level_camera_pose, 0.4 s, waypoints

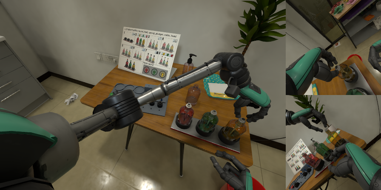R 236 485 159, -51 14 85, 86 0 51, 15, tips 15 32 124, 23 61 125, 6 62 125, -10 40 66, -22 39 60. L 336 386 261, 8 100 -4, -90 9 42, 16, tips 15 -31 124, 24 -62 125, 6 -63 125, -10 -41 64, -22 -39 59. Base. Head 27 39. Camera 1303, -4 71 71, 100 5 0
R559621290449514585586500551015t500500500i500500500m500500500r500500500l500500500 L584596315508600496410509542016t500500500i500500500m500500500r500500500l500500500 B500500500 E500500

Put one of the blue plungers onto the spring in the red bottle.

Rm500500499r500501500 L584595316508600496410509542019t500501500i499497500m500498500r500501501l501500501
